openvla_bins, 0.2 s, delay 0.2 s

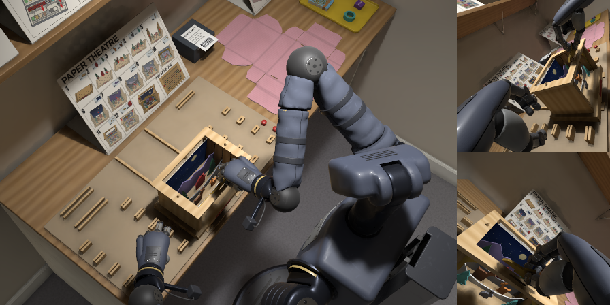R -9 74 1325, -30 15 94, -71 -69 -12, 0, tips 15 39 124, 24 55 125, 6 54 125, -10 42 57, -22 41 52. L -166 230 1230, -5 8 100, -4 100 -9, 31, tips 15 -23 124, 24 -70 125, 6 -69 125, -10 -40 66, -21 -39 60. Base. Camera 2194, 7 -52 -85

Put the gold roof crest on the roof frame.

130 130 128 128 128 128 0 128 128 128 128 128 128 128 128 128 128 128 128 128 128 128 128 128 128 128 128 128 84 128 128 128 128 128 128 128 128 128 128 128 128 128 128 128 128 128 128
